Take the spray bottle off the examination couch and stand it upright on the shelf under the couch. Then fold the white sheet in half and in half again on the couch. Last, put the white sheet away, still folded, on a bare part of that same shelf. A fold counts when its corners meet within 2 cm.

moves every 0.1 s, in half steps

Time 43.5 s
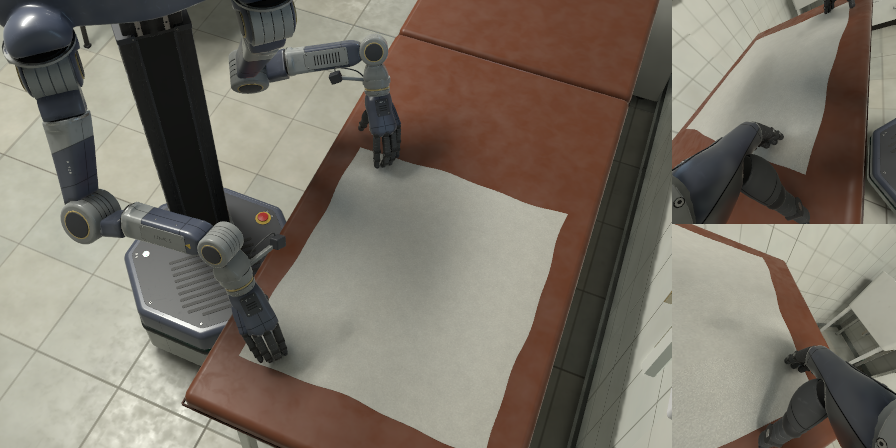C555 R467840421507599514545509411096t515488623i521606624m504606625r487607622l472605602e378801464 L522840546486599504465492593096t515512623i521394624m504394626r487393622l472396602e450804570

Le518530427
Rm499503501 Le522526428
Lm499496499e524520429
L498508499e526516433
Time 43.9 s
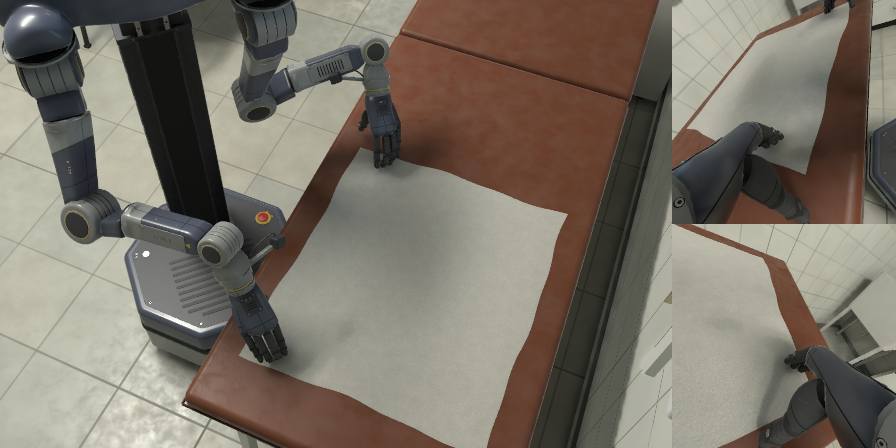C555 R467840421507599514545509411096t515488623i521606624m504606626r487607622l472605602e378801464 L522840546487599504465492593096t515512623i521394624m504394626r487393622l472396602e454810554

Rm499503500 Le526512440
Le525508449
Rm499503499 Le519504462
R488508504 L489506505
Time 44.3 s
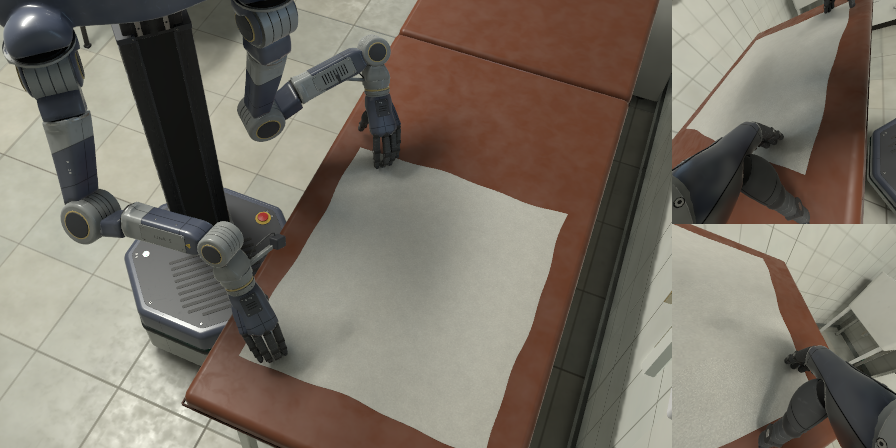C555 R467840421507599513545509411096t515488623i521606624m504606626r487607622l472605602e378801464 L522840546486599504465492593096t515512623i521394624m504394625r487393622l472396602e458812542

R476506510 L476504510m499495500e465492537
R467504514 L466502515e452488550
R464504514 L460502516m503501501e452486542
R464504514m497496501 L460504516m504505502
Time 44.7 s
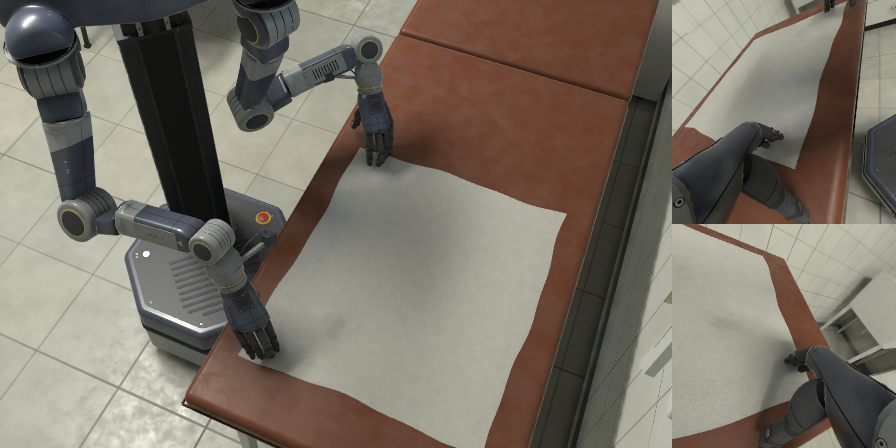C555 R462840423507599514546509411096t515488623i521606624m505613624r487607622l472605602e374803468 L517840548486599504465491593096t515512623i521394624m501385624r487393622l472396602e450810550

R464502514m497493501 L460502516m503508502
R464502514m497492502 L459502518m504510503
R466504515m497491502 L460502516m504512503e466486508
R464504517m498491502 L462504518m503512503e470488502
